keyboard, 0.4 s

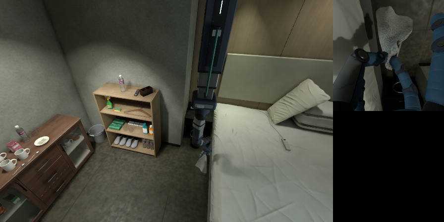R 470 1498 1148, 0 100 0, -46 0 89, 0, tips 0 -9 143, 92 0 145, 7 5 141, -89 0 145. Base. Camera 1529, 0 60 80, 100 0 0

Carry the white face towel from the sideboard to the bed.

B -7 -56 0.0
